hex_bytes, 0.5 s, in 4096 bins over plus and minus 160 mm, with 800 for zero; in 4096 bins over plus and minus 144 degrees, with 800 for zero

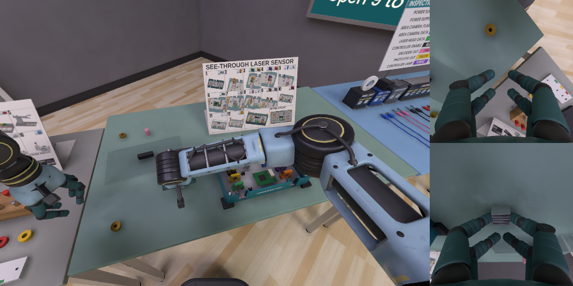R -124 522 310, -12 91 40, -96 0 -27, 23, tips 18 -20 130, 19 19 130, -19 10 127, -19 -9 127. L -385 432 188, 0 100 0, -55 0 -84, 20, tips 18 18 131, 19 -18 131, -19 -18 131, -19 19 131. Base. Head 0 47. Camera 548, 0 73 68, 100 0 0

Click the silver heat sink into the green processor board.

7D58017A0800800800EFC80081F7F88007E87EB80080080080080D7FB800800800800800800D28800800800800800800800800800800800800800800800800800
